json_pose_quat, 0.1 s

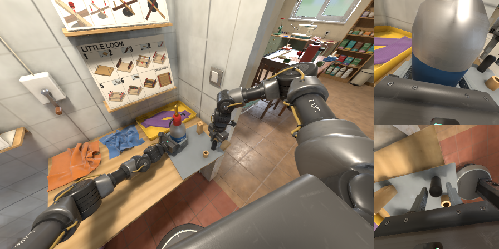R 480 -349 75, 0 0 -100, -99 -17 0, 46. L 615 -175 65, 46 -87 -17, -89 -46 0, 92. Base. Head -22 45. Camera 126 -30 668, 66 -26 -70, -37 -93 0
{"right": {"position": [0.480, -0.349, 0.075], "rotation": [0.002, 0.765, -0.644, -0.001], "gripper": 0.046}, "left": {"position": [0.615, -0.175, 0.065], "rotation": [0.334, 0.654, -0.395, 0.551], "gripper": 0.092}, "base": [0.000, 0.000, 0.000], "head": [-0.379, 0.781]}

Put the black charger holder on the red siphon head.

{"right": {"position": [0.479, -0.348, 0.060], "rotation": [0.001, 0.765, -0.644, -0.001]}, "left": {"position": [0.616, -0.175, 0.064], "rotation": [0.333, 0.655, -0.396, 0.551], "gripper": 0.080}, "head": [-0.381, 0.780]}
